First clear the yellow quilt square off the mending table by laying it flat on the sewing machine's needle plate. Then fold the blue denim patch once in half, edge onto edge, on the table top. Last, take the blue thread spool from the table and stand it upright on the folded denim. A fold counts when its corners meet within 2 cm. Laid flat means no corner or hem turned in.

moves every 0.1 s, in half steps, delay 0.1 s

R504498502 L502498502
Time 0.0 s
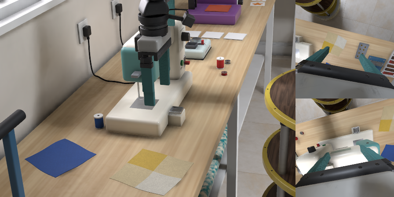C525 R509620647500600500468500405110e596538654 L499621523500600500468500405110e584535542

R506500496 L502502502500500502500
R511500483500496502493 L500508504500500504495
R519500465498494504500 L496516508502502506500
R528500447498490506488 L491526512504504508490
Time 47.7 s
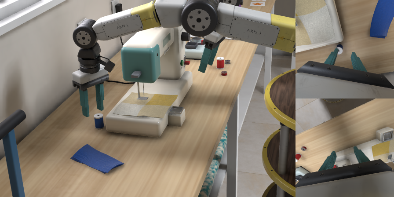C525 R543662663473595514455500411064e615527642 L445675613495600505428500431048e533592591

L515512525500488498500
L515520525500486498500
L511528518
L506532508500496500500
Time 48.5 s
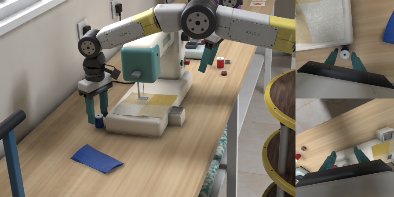C525 R543662663473595514455500411064e615527642 L448686618496600504436501423048e533596594

L502508500
hold
L504498500
L504498500500500500470
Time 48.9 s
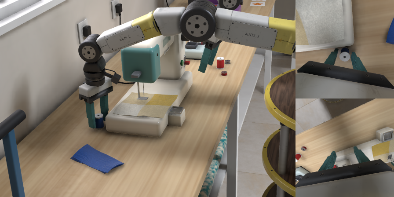C525 R543662663473595514455500411064e615527642 L448689618496600504436501423048e533597594

hold
hold
hold
hold
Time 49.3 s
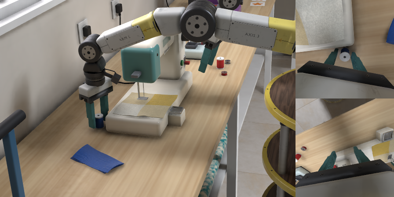C525 R543662663473595514455500411064e615527642 L448689618496600504436501423048e533597595

hold
hold
hold
L504492498
L502482494
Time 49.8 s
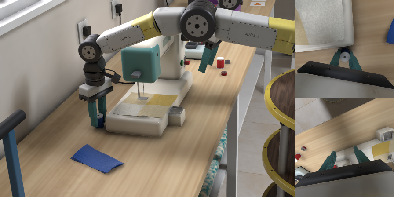C525 R543662663473595514455500411064e615527642 L448689618496600504436501423029e533597595

L499470488
L497464480
L494460464
L490462448
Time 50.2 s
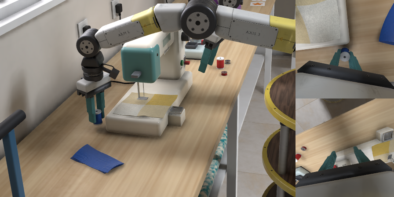C525 R543662663473595514455500411064e615527642 L447683615496600504436501423029e533595593

L489466434500498500500
L493470426498494500500
L503478420498486500500
L512488417500478500500
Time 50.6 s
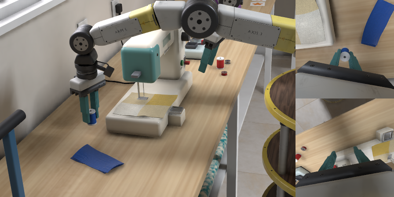C525 R543662663473595514455500411064e615527642 L444676600496600503439500421028e533591586

L520492415500472502500
L526496413498468500500
L528498413498466500500
L526500413500466500500e511472474
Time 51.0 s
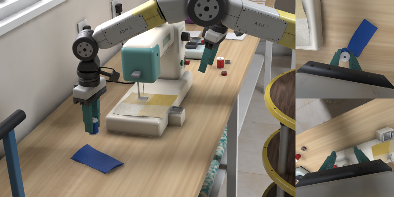C525 R543662663473595514455500411064e615527642 L448675581495600502458500409028e535581577

L524498419500468500500
L523498429498470500500
L518498445498478500500
L513498465500488500500
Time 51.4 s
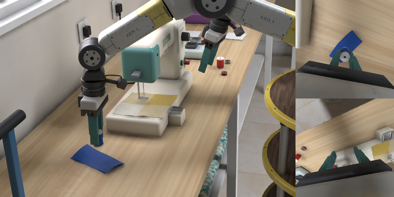C525 R543662663473595514455500411064e615527642 L453675564495600501481500402028e538574571

L507498484500494500500
hold
hold
hold
hold
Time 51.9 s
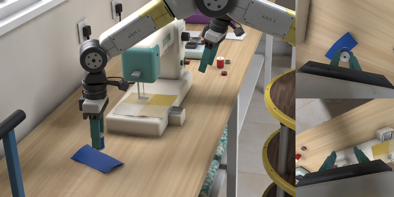C525 R542662663473595514455500411064e615527642 L454675560495600500484500401028e539573569

hold
L502496504
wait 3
L502510502
L502524502
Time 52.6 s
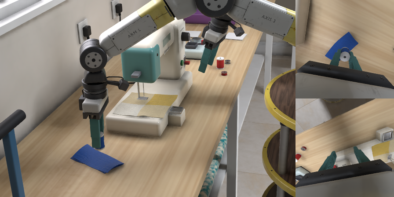C525 R543662663473595514455500411064e615527642 L454675561495600500484500401028e539573569

L502536500
L502542500
L502536502
L502526502
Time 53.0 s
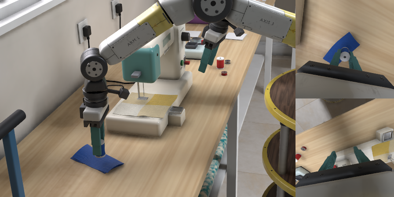C525 R543662663473595514455500411064e615527642 L453683561495600500484500401028e537577569

L502518502
L502510500
L504504500
hold
